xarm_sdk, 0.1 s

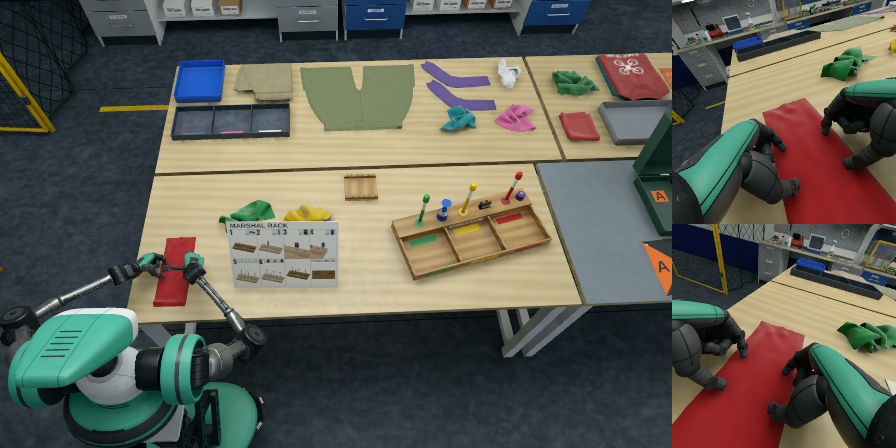R 546 -29 16, 2 42 -91, 100 0 3, 29, tips 16 16 124, 15 77 125, 6 44 74, -10 40 66, -22 39 59. L 548 61 16, 2 -42 -91, -100 0 -2, 28, tips 15 -17 124, 15 -76 125, 6 -44 74, -10 -41 66, -21 -39 60. Base. Camera -330 -622 1725, 53 -1 -84, -2 -100 0
right.set_servo_cartesian([545.9, -29.1, 15.6, 178.4, -24.9, 90.7])
right.set_gripper_position(256)
right.move_thumb(15.7, 16.4, 124.4)
right.move_index(15.3, 77.0, 125.0)
right.move_middle(5.8, 43.7, 74.2)
right.move_ring(-10.2, 40.5, 65.7)
right.move_little(-21.8, 39.5, 59.3)
left.set_servo_cartesian([547.7, 60.8, 15.8, -178.5, -25.1, -90.5])
left.set_gripper_position(250)
left.move_thumb(15.3, -16.8, 124.5)
left.move_index(15.2, -76.3, 125.4)
left.move_middle(6.4, -43.8, 73.9)
left.move_ring(-9.7, -40.5, 65.9)
left.move_little(-21.4, -39.3, 59.6)
base.move(0.0, 0.0, 0.0)

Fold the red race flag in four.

right.set_servo_cartesian([546.1, -28.8, 13.0, 178.4, -24.8, 90.8])
right.set_gripper_position(131)
right.move_thumb(15.7, 30.4, 122.4)
right.move_index(16.3, 64.0, 123.0)
right.move_middle(5.8, 43.7, 72.2)
right.move_ring(-10.2, 40.5, 63.7)
right.move_little(-20.8, 39.5, 57.3)
left.set_servo_cartesian([547.7, 60.8, 12.9, -178.4, -25.0, -90.5])
left.set_gripper_position(88)
left.move_thumb(15.3, -32.8, 121.5)
left.move_index(16.2, -61.3, 122.4)
left.move_middle(6.4, -43.8, 70.9)
left.move_ring(-9.7, -40.5, 62.9)
left.move_little(-21.4, -39.3, 56.6)
base.move(0.2, -0.1, 0.0)
